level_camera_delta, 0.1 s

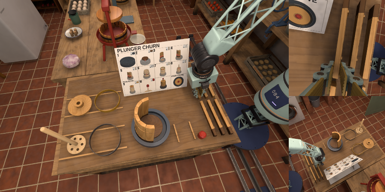R 319 718 435, 26 96 7, 95 -27 15, 15. Camera 1593, -2 86 51, 100 2 0

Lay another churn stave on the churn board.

R500505500497501500485
